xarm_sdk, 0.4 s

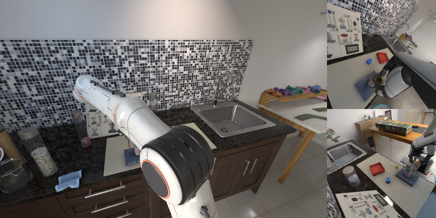R 629 189 200, 1 1 -100, 52 -86 0, 21, tips 21 36 177, 21 96 178, 9 61 105, -14 57 94, -30 56 85. Camera 31 137 618, 86 -20 -46, -23 -97 0
arm.set_servo_cartesian([629.2, 189.3, 200.2, -180.0, -0.6, 31.2])
arm.set_gripper_position(133)
arm.move_thumb(21.4, 36.2, 176.8)
arm.move_index(21.5, 96.3, 178.2)
arm.move_middle(8.7, 61.5, 105.0)
arm.move_ring(-13.7, 57.2, 94.0)
arm.move_little(-30.0, 55.8, 85.0)

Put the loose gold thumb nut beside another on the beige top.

arm.set_servo_cartesian([628.7, 189.9, 198.3, -180.0, 0.2, 16.0])
arm.set_gripper_position(132)
arm.move_thumb(21.5, 36.1, 176.8)
arm.move_index(21.2, 95.6, 178.1)
arm.move_middle(8.3, 61.4, 105.2)
arm.move_ring(-13.8, 57.7, 93.5)
arm.move_little(-30.6, 55.8, 84.7)
